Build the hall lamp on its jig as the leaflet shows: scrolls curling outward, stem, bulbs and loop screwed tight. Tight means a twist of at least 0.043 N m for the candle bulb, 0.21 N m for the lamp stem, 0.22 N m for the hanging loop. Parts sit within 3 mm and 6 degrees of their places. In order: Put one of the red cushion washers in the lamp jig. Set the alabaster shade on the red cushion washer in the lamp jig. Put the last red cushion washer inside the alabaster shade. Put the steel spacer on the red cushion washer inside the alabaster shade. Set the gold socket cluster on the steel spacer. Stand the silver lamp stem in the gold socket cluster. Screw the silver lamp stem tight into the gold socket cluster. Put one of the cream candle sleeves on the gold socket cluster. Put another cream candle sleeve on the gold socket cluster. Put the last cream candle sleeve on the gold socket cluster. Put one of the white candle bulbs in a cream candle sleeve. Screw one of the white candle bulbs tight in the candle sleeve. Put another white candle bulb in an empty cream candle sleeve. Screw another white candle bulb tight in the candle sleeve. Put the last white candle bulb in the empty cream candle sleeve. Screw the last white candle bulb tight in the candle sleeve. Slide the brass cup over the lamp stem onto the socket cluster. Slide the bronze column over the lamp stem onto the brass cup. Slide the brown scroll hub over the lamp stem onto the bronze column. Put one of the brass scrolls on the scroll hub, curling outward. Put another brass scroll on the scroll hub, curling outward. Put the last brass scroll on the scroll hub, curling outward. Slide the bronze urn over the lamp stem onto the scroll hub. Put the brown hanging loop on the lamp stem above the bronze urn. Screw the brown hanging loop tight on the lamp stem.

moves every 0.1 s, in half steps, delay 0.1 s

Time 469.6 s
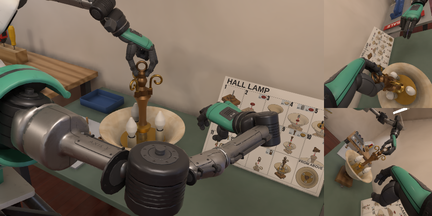C528 R534626453490581557438450560028t515525624i524568625m506569625r490540566l479539560e499588356 L486603501500600500400500490018t516469624i524437625m506437625r490457556l478458551e382550531

L500498503498538501500
L500498503500538500500
L500498503500538500500t502463482i497519493
L500500503498538501500
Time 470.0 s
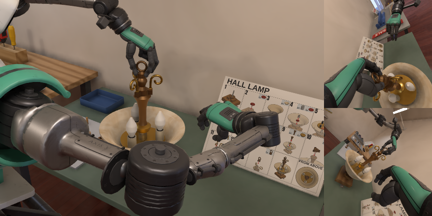C528 R534626453490581557438450560028t515525624i524568625m506569625r490540566l479539560e499587356 L486603501500600500402500519018t517469624i524437625m506437625r490457556l478458551e382556534

L500500503498538501500
L500498503500538500500e513524503
L498498501500538500500
L500498500498538501500
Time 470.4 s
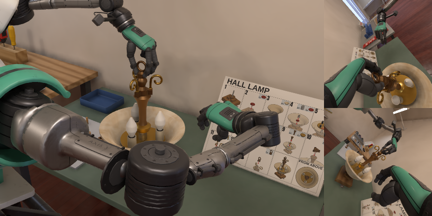C528 R534626453490581557438450560028t515525624i524568625m506569625r490540566l479539560e499587356 L486603501500600500411500545017t517469624i525437625m506437625r490457556l478458551e384563536

L500498500500538503500
L500500500501538502500
L500500500500538500500
L500500503498538501500e528510487
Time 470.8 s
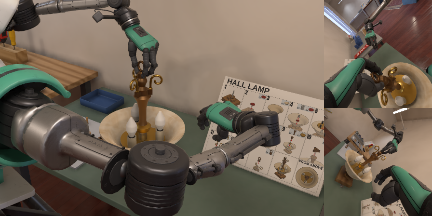C528 R534626454490581557438450560028t515525624i524568625m506569625r490540566l479539560e499588356 L486603501500600500427500568017t516469624i525437625m506437625r490457556l478458551e389568535

L501500502501538502500
L500500500501538502500
L498500501500538500500
L498500501500538500500
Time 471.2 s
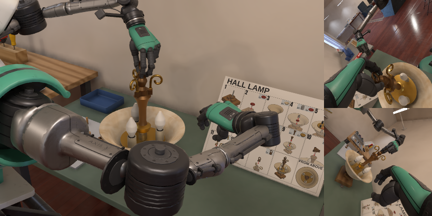C528 R534626453490581557438450560028t515525624i524568625m506569625r490540566l479539560e499587356 L486603501500600500449500586017t516469624i525437625m506436625r490457556l478458551e395570532

L500500500501538502500
L500498500501538502500t501464483i496520492
L500498500501538502500
L500498500501538502500
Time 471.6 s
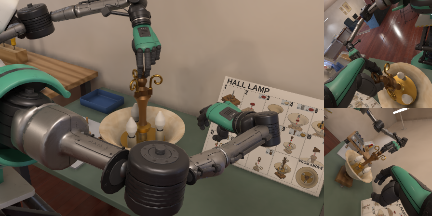C528 R534626453490581557438450560028t515525624i524568625m506569625r490540566l479539560e499587356 L486603501500600500475500597017t516469624i525437625m506436625r490457556l478458551e402572527

L500498500501538502500
L500498500500538500500
L500498500502538499500e537484457
L500498500503538500500
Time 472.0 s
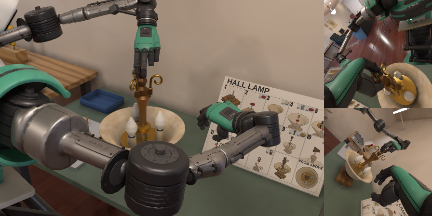C528 R534626453490581557438450560028t515525624i524568625m506569625r490540566l479539560e499587356 L486603501500600499503501600017t515469624i526438625m506436625r490457556l478458551e410572519

L500498500503530500500t504464482i495519492
hold
L500498500500504500500
hold
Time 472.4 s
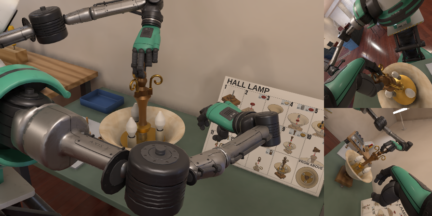C528 R534626453490581557438450560028t515525624i524568625m506569625r490540566l479539560e499588356 L486603501500600500524500597017t515469624i525437625m506436625r490457556l478458551e416570512

hold
hold
L500498500503498500500t503472488i497515494m500515493
L500498500503496500500t501490497i499505498m500505498
L501498502500492500500t500501500i500499500m500499500e493492508
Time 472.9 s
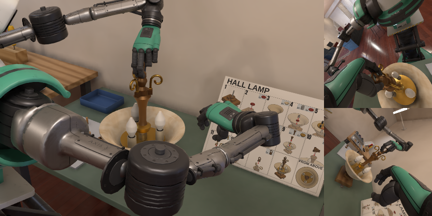C528 R534626453490581557438450560028t515525624i524568625m506569625r490540566l479539560e499588356 L486603501500600500524500597018t515469624i524437625m506436625r490457556l478458551e416570511

L501498502500490500500t500501500i500499500
L500498500500484500500t500501500i500499500m500499500
L500500500500470500500t500502500i500498500m500499500
L500500500500438500500t500506500i499495500m500495500r500501501l500501501
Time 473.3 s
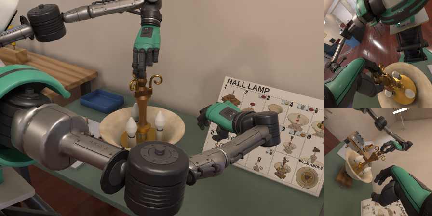C528 R534626453490581557438450560028t515525624i524568625m506569625r490540566l479539560e499588356 L486602501500600500516500599023t514472624i525435625m506434626r490457556l478458551e414569514

L498500501500406500500i499494500m500495500r500501502l500500503e408492587
L496500501499392498500i499496500m500497500r500502506l500501504
L496500498499390498500t501501500i500499500r500501504l501502506e399466559
L497498497500392497500i500501500r500501507
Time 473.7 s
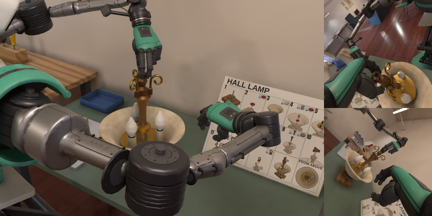C528 R534626454490581557438450560028t515525624i524568625m506569625r490540566l479539560e499588356 L486603502499600501457499590033t514477624i524429625m506429626r490458558l478459553e397568530

L497496497500394497500r500501505l500501502
L497498497499398498500r500501503l500500502e447412486
L499498498499400498500r500500502
L498498501500402497500e486396442
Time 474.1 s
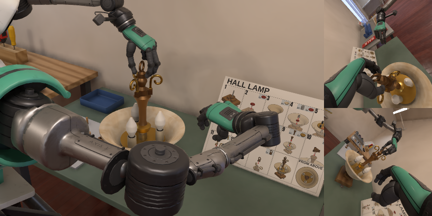C528 R534626454490581557438450560028t515525624i524568625m506569625r490540566l479539560e499588356 L486603501499600500406499534033t515477624i524430625m506429626r490460565l478461558e383554533

L500498500502404499500
L500500500502402499500
L500502500503396500500e544460433
L503500500503390500500e562494450
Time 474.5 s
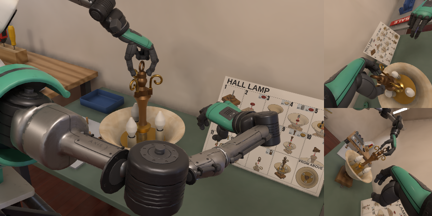C528 R534626453490581557438450560028t515525624i524568625m506569625r490540566l479539560e499587356 L485603501500600499407500464033t515477624i524430625m506429626r490460566l478460559e383535519

L503500500501388502500
L502500499501398502500
L500498497503418500500
L499500496501444502500e545520473
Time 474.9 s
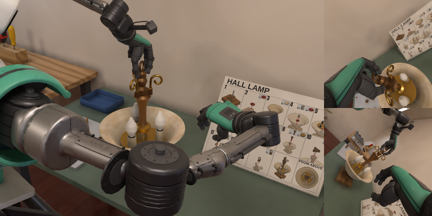C528 R534626454490581557438450560028t515525624i524568625m506569625r490540566l479539560e499588356 L486603502501600499460499409033t515477624i524430625m506429626r490460566l478460559e396534507

L497500497501472502500
hold
L498500501
L500500500
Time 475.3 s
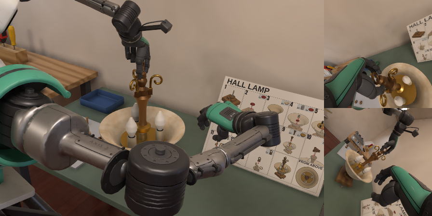C528 R534626454490581557438450560028t515525624i524568625m506569625r490540566l479539560e499587356 L486603501501600500485500401033t515477624i524430625m506429626r490460566l478460559e402537503

Lt500496500i500504500m500505499
Li500505500m500506499
Lt500496500i500505500
Lt500496500i500505500m500504500
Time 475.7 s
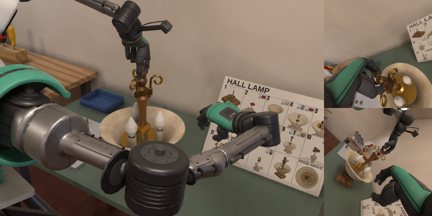C528 R534626453490581557438450560028t515525624i524568625m506569625r490540566l479539560e499588356 L486603501500600500484500401026t515474624i524433625m506433625r490460566l478460559e402537503

Li500505500m500504500
Lt500501500i500505500m500504500
Lt500490497i499505498m500504498r500500499
L500500497500504500500t502474491i498512495m500510495r500500497l501500498e498506510
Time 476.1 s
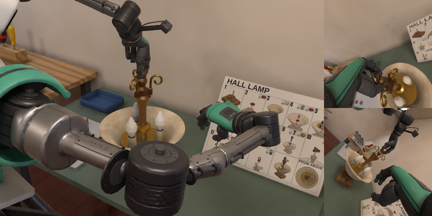C528 R534626454490581557438450560028t515525624i524568625m506569625r490540566l479539560e499588356 L486603501500600500484500401022t515474624i524437626m506437625r490460566l478460559e402537503

L500498497500510500500t504461483i497518493m499516492e497510518
L499496498500516500500t505462483i497519493m499517492r500500497l501499497e492508522
L500496500500522500500i496520492m499518491r500500497
L500496500500528500500l501500498
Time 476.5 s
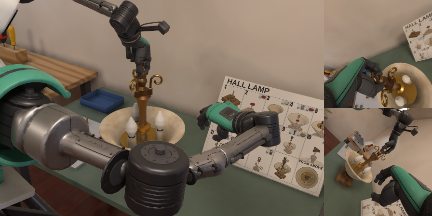C528 R534626454490581557438450560028t515525624i524568625m506569625r490540566l479539560e499588356 L486603501500600501476501403018t516470624i525437625m506437625r490460563l479460556e401538506

L500496500499534498500r500500497l500500498
L500494500499538498500i497521492m499518492l500500498
L500494500500540500500
L499496498500538500500t502463482r500499497l500499498
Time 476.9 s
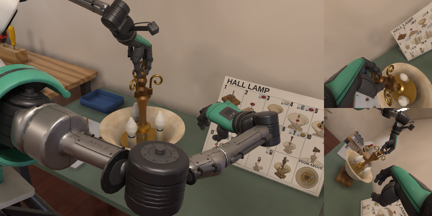C528 R534626454490581557438450560028t515525624i524568625m506569625r490540566l479539560e499588356 L486603501500600500452500412018t517470624i523437625m505438625r490460560l479460554e397538512

L497496500500538500500
L498496501500538500500
L498496501498538501500r500499498l500499498
L498496501498538501500e475510526
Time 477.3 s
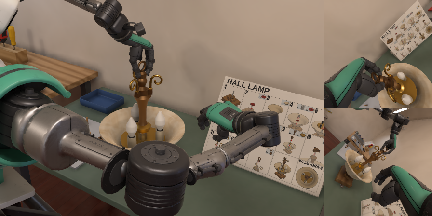C528 R534626453490581557438450560028t515525624i524568625m506569625r490540566l479539560e499588356 L486603501500600501429501429017t518470624i523437626m504439625r490459557l478459552e391540518

L498496501499538498500
L498496501499538498500t499463482r499498499
L498496501498538501500
L497496500498538501500
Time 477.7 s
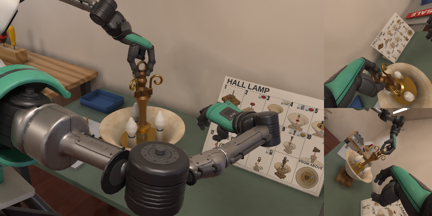C528 R534626453490581557438450560028t515525624i524568625m506569625r490540566l479539560e499588356 L486603501500600500412500452017t518470624i523437626m504439625r490457556l478458551e387543524

L497496500500538500500e481516521
L497496500500538500500t497464482
L498494501498540501500
L498494501498540501500
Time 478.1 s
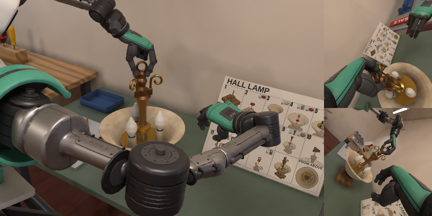C528 R534626454490581557438450560028t515525624i524568625m506569625r490540566l479539560e499588356 L486603501500600501402500478017t518469624i523436626m504439625r490457555l478458551e383547529

L497496500497534500500
L497496500499524498500t496464483i497522491
L498494501500518500500
L499494498498514501500
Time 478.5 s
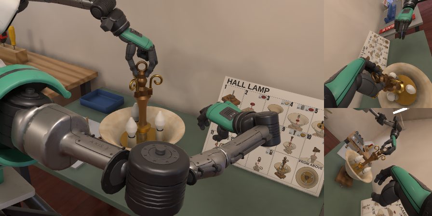C528 R534626454490581557438450560028t515525624i524568625m506569625r490540566l479539560e499588356 L486603501501600500400501499017t519469624i523436626m504439625r490457555l478458551e381553532

L500494500498514501500t494464483
L498494501498514501500
L497494500500514500500
L497496500500514500500t493464483m502516491
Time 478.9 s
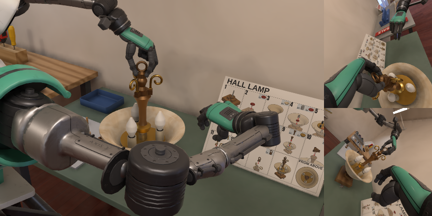C528 R534626454490581557438450560028t515525624i524568625m506569625r490540566l479539560e499588356 L486603501500600500400500509017t519469624i523436626m504439625r490457555l478458551e382555534

L497496500500514500500e501504502
L499496498498514501500
L499498498500496500500t492464483
hold
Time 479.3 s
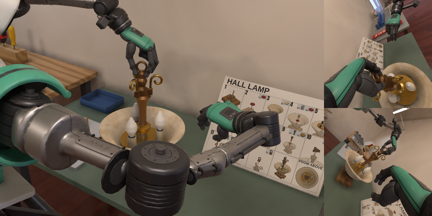C528 R534626454490581557438450560028t515525624i524568625m506569625r490540566l479539560e499588356 L486603501501600500401501516018t519470624i524436626m506438625r490457555l478458551e382556534

hold
hold
L497498500t492464482i497521491m499517491
hold
L497498500500504500500
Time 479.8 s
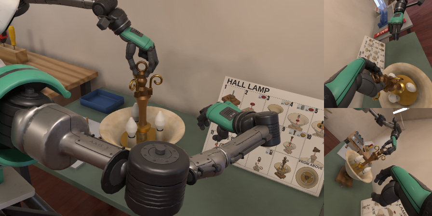C528 R534626454490581557438450560028t515525624i524568625m506569625r490540566l479539560e499588356 L486603501501600500401501512018t518470624i524437626m506438625r490457555l478458551e381555534

hold
L497498500498506501500
Lt497465484i495520492
L499498498498506501500
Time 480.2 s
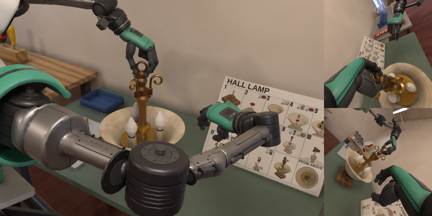C528 R534626454490581557438450560028t515525624i524568625m506569625r490540566l479539560e499588356 L486603501501600500401501513017t513469624i526437625m506438625r490457555l478458551e381556534

L499498498501506502500
L499498498
L499498498500504500500
L497498497498506501500t498465484i496521492
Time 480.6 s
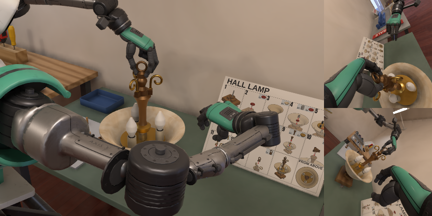C528 R534626454490581557438450560028t515525624i524568625m506569625r490540566l479539560e499588356 L486603501501600500401501515017t513470624i525437625m506438625r490457555l478458551e381556534

L497498497498506501500
L497498497500506500500
Lt499465483
hold
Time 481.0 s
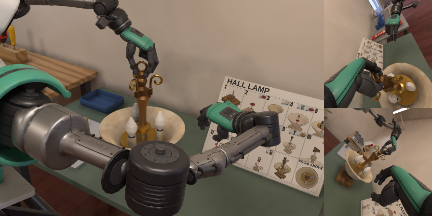C528 R534626454490581557438450560028t515525624i524568625m506569625r490540566l479539560e499588356 L486603501501600500402501518017t513470624i526437625m506438625r490457555l478458551e381557535

hold
hold
hold
Lt500465484i494522491
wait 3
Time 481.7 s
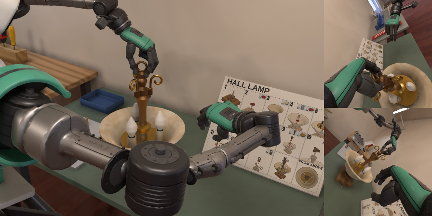C528 R534626454490581557438450560028t515525624i524568625m506569625r490540566l479539560e499588356 L486603501502600500402502518017t513470624i523436626m506438625r490457555l478458551e381557535

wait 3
Lt501465484
hold
hold
L497498497t500479493i498513496m500510496
L496498495500498503500t500498500i500501500m500501500
L496496495500494503500t500501500i500499500m500499500
L496498495500492500500t500501500i500499500m500498500
L497498497500484500500t500502499i499499499m500498499
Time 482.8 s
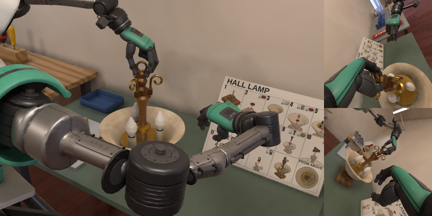C528 R534626454490581557438450560028t515525624i524568625m506569625r490540566l479539560e499588356 L486603501501600500401501515021t514471624i524434626m505436625r490457555l478458551e381557534

L499498498500474503500t500502499i500498499m500498499
L499498498500460503500t501506500i500494499m501494499r500501502l500501501
L499498498500450500500t501505501m501494500r500502506l501502505
L500500500500464500500t501503501i500497500r500502504l500502504
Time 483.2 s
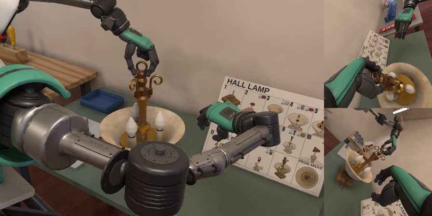C528 R534626453490581557438450560028t515525624i524568625m506569625r490540566l479539560e499588356 L485603501500600499400500492029t514475624i524430625m506431625r490457556l478458551e382553532

Li500501500m500499500r500503504l501502506
Lm500501500r500502504
Ll501501504
Lt501497500i500501500m500502500r500499504
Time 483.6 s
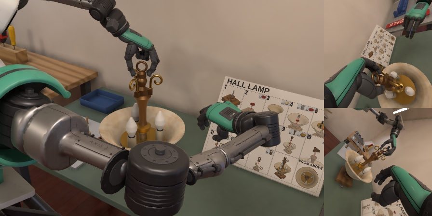C528 R534626454490581557438450560028t515525624i524568625m506569625r490540566l479539560e499588356 L485603501500600499402500481033t514477624i524430625m506429625r490461563l479461558e383550531

Lt501495500i500504500m500504500r500499503
hold
Lt500496500i500504500m500504500
Lt500496500i500504500m500504500
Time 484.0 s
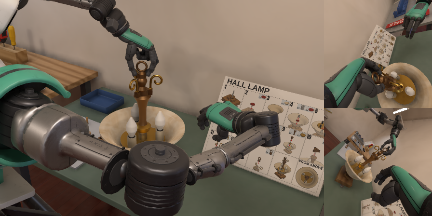C528 R534626453490581557438450560028t515525624i524568625m506569625r490540566l479539560e499588356 L485603501500600499402500481024t515472624i524433625m506433625r490460566l479461559e383550531

Lt500496500i500504500m500504500
L497500500500504500500t500494498i499503499m500502499
L497500500500508500500t502477492i498510497m500510496r500500497l500499498
L500500500500510500500t504463483i497518493m499517492l501500497
L500500500500510500500t505461480i497521492m499520491r500500497l501500497
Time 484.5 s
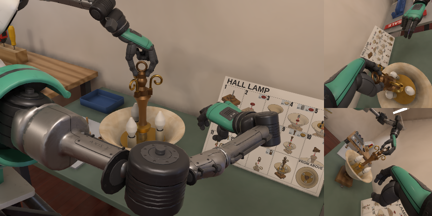C528 R534626453490581557438450560028t515525624i524568625m506569625r490540566l479539560e499588356 L485603501500600500401500485019t515469624i523435625m506435625r490460565l479461558e382551531

L500498500500512500500t505460479i497522491m499520490r500500497l501499498
L502498499500512500500r500500497l501500498
L502498499500512500500l500500498
L500498497500512500500m500519491r500500497l500500498
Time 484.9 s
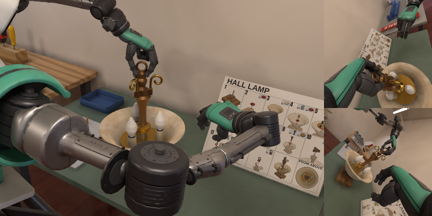C528 R534626454490581557438450560028t515525624i524568625m506569625r490540566l479539560e499588356 L485603501500600500400500493018t517468624i523435625m505436624r490460561l479460555e382552532

L500498497500510500500
L499498498500508500500t502461479r500499497l500499498
L499498496500508500500
L499498496498508501500
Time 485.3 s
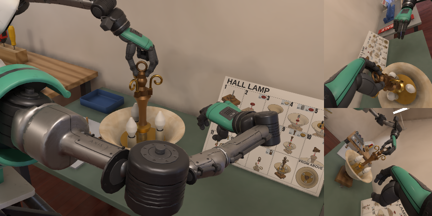C528 R534626454490581557438450560028t515525624i524568625m506569625r490540566l479539560e499588356 L485603501500600500400500500018t519468624i523435625m507436624r490459558l479460553e382554533

L499498496498506501500t500461479r500499499l500499499
L499498496500506500500e499496498
hold
L499498496498504501500t499461479r500499499l500499499
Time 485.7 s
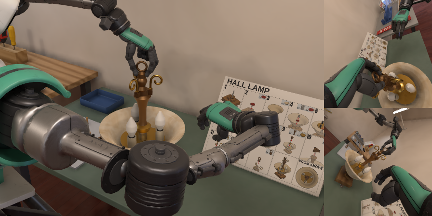C528 R534626454490581557438450560028t515525624i524568625m506569625r490540566l479539560e499588356 L485603501500600500400500504018t519468624i523435625m507436624r490458557l478459552e382554533

L499498496498504501500
L499498496500504500500
L499498496500504500500t498461479r499499499
L499498496498504501500
